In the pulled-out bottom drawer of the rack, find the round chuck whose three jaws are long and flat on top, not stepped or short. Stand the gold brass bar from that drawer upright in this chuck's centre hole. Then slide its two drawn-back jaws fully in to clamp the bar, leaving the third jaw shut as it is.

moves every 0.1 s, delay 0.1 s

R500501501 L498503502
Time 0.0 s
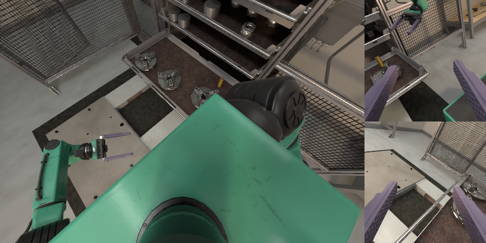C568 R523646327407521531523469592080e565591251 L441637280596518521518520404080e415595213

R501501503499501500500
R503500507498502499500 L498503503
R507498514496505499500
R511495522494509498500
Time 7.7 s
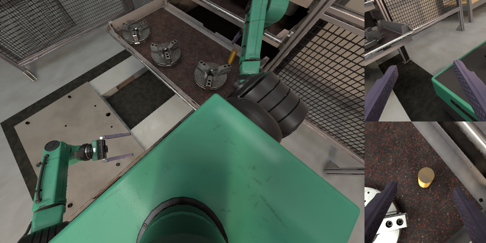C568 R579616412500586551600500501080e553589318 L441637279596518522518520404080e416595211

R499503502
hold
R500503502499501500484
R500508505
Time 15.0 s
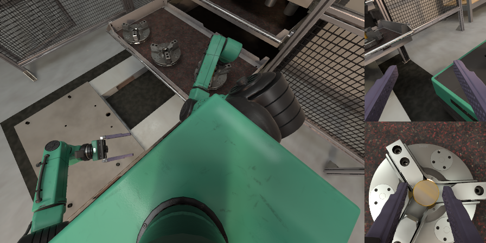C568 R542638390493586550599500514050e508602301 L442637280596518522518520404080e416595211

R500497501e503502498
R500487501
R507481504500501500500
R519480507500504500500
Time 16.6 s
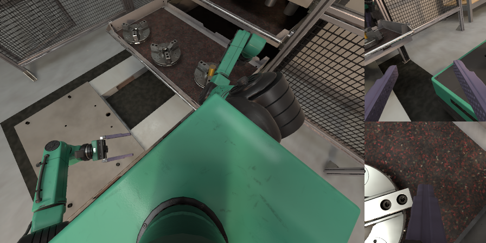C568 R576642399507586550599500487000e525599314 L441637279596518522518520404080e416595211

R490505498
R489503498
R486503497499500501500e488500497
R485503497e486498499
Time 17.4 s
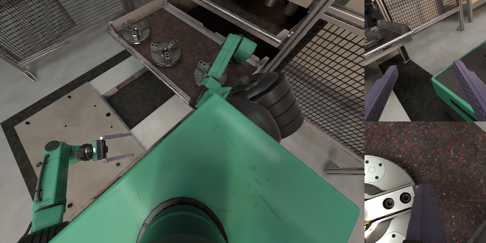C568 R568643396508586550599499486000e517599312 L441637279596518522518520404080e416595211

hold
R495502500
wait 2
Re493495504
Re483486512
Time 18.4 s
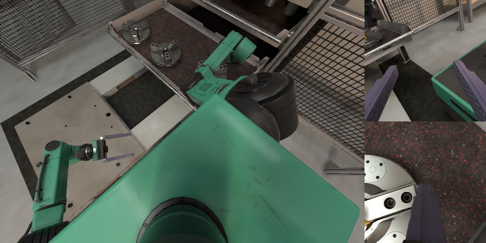C568 R568643396508586550599499486000e507588321 L441637279596518522518520404080e416595211

Re488466521
Re492464520
Re496462520
Re500461519
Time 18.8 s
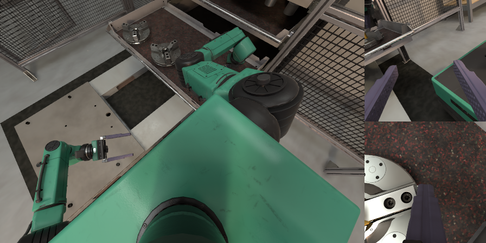C568 R568643396508586550599499486000e504574329 L441638279596518522518520404080e416595211

Re503461517
Re508461516
R500496501e510470512
R505488502e509480508
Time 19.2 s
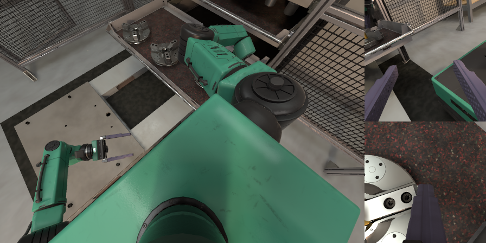C568 R568643396508586550599499486000e506562334 L441637279596518522518520404080e416595210

R499478495499497501500
R489475485498495500500
R477483474498492500500
R468495465497490500500
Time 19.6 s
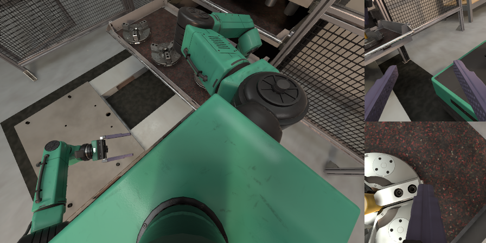C568 R565633392505587549600499492000e504555335 L442637279596518522518520404080e416595210

R464502460497489501500
R463503459497489501500
R463502460496489500500
R463502459496488500500
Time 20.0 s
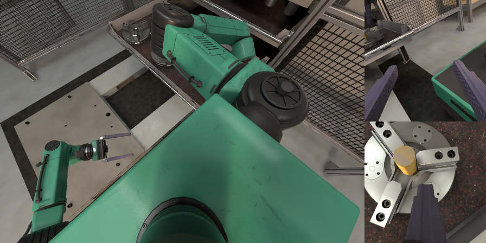C568 R548632372497589546600499510000e488548325 L442637280596518522518520404080e416595211

R465503461497489501500
R468505464497490501500e485487482
R477510475497492500500e493486491
R486517486497495500500e500494500
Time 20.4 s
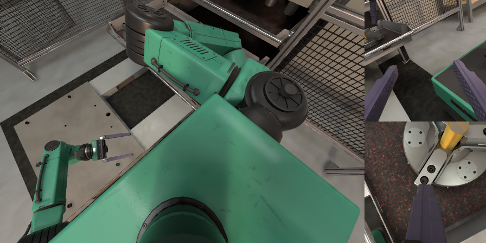C568 R535633357490590542597499524000e480544316 L442637280596518522518520404080e416595211

R493522495
R499524500
R501518505
R502511509
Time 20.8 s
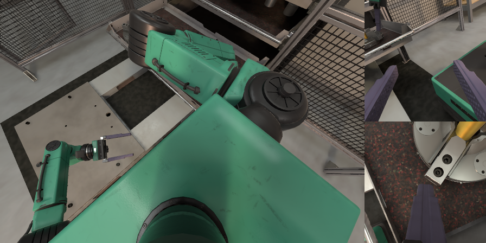C568 R533642356489591540597500526000e481548318 L442638280596518522518520404080e416595211

R503506511
R504503513
R504503516
R504503516
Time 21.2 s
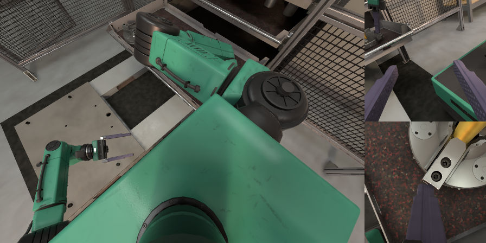C568 R534643360489591540597501526000e483549320 L442638280596518522518520404080e417595211

R504503515
R504503514
R503503511
hold
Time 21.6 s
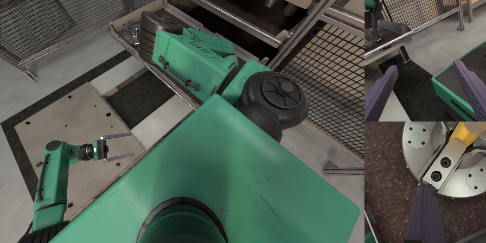C568 R535643364489591539596501526000e485550322 L442638280596518522518520404080e417595211

hold
R500496500
R498487495
R499470499502502500500
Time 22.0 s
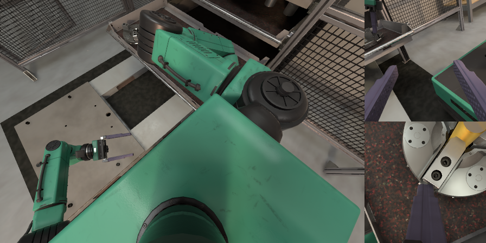C568 R535642363489591540597501526000e484549321 L442638280596518522518520404080e416595211

R501459504501504500540
R504455514501508500540
R506456522502511500540
R506460523502511500540
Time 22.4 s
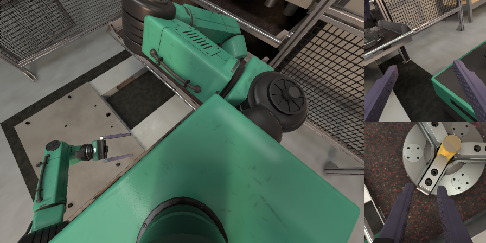C568 R536623366492590543598500517042e481539317 L442638279596518522518520404080e416595211

R506466521501509500538
R504477515501507500500
R502487509501504500500
R501495505
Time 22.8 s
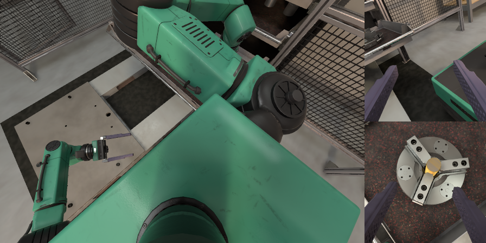C568 R539609374498589545600500505080e481532314 L442638280596518522518520404080e416595211

hold
hold
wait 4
R500503502
hold
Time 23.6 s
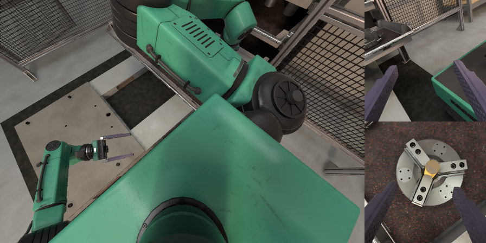C568 R539609374498589546600500505080e481531314 L442638280596518522518520404080e416595211

hold
hold
hold
hold
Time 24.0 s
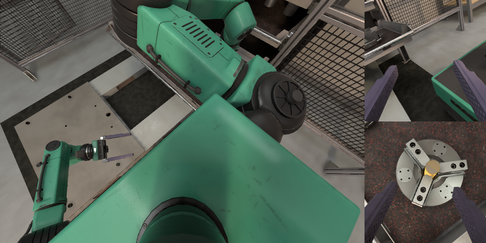C568 R539609374498589546600500505080e481532314 L442638280596518522518520404080e416595211

hold
hold
hold
hold
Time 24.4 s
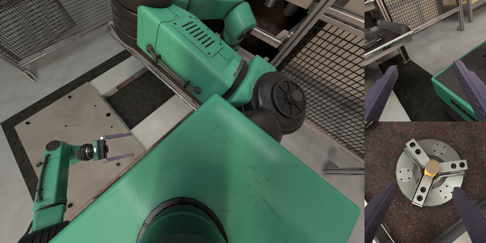C568 R539609374498589546600500505080e481532314 L442638280596518522518520404080e416595211

done
